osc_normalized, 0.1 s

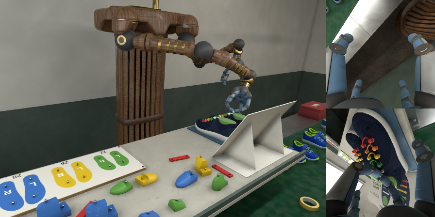R 548 240 122, 18 -70 -70, 97 22 3, 5, tips 0 -12 163, 118 0 176, -1 12 163, -118 0 176. L 267 605 220, 0 0 -100, 0 -100 0, 195, tips 0 110 179, 110 0 179, 0 -110 179, -110 0 179. Base. Camera 1336 -947 557, -74 60 -31, 62 79 4

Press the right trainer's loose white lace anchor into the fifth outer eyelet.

[0.001, 0.004, -0.004, 0.000, 0.000, 0.000, 1.00, 0.000, 0.000, 0.000, 0.007, 0.000, -0.004, 0.001, 0.000, 0.006, -0.007, 0.000, -0.004, 0.000, 0.000, 0.000, 0.000, 0.000, 0.000, -1.00, 0.000, 0.000, 0.000, 0.000, 0.000, 0.000, 0.000, 0.000, 0.000, 0.000, 0.000, 0.000, 0.000, 0.000, 0.000]
